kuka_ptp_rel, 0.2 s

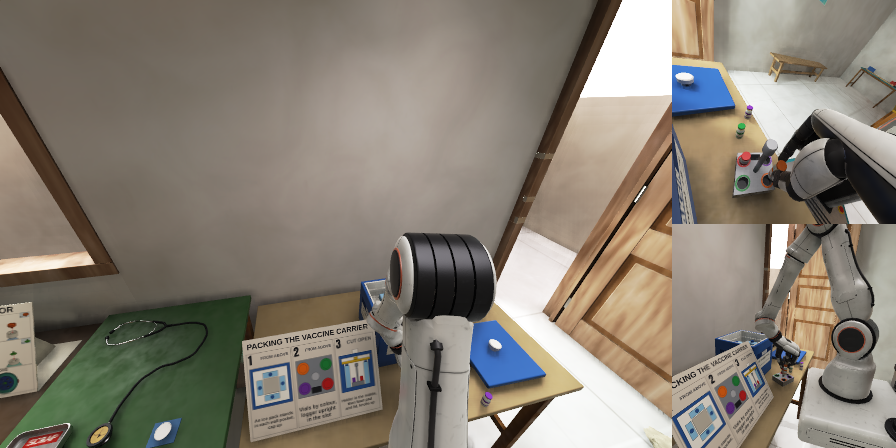R joints 21 18 135 -60 64 149, 317 -256 119, 8 -16 -98, -87 -49 1, 5, tips 22 49 176, 22 85 177, 9 64 89, -15 60 80, -31 59 72. Torso joints 525. Base. Camera 28 128 900, 84 -26 -47, -30 -96 0

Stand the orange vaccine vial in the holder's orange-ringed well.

PTP_REL {A1 0.00, A2 3.20, A3 -0.36, A4 -0.69, A5 -2.47, A6 3.22}
GRIP(0.0)
